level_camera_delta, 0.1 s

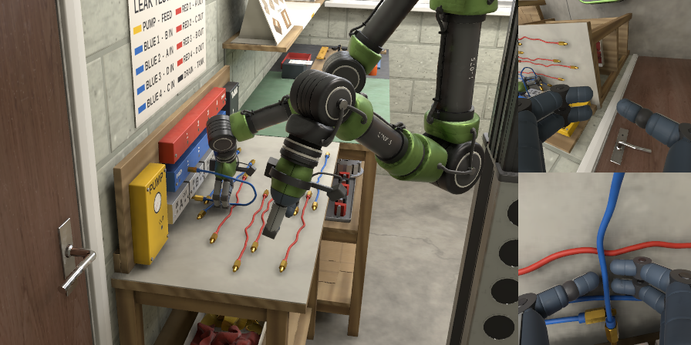R -80 754 1493, -3 99 -13, -19 -14 -97, 11, tips 0 -14 127, 12 14 131, -12 14 131. L 42 472 883, -15 90 42, -35 35 -87, 24, tips 0 21 130, 12 -20 130, -12 -20 131. Base. Camera 1614, 1 40 92, 100 -2 0

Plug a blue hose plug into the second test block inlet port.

R502503499499500500494t500502502i500495500m500495500 L500500500500500500501t500500500i500500500m500500500 B500500500
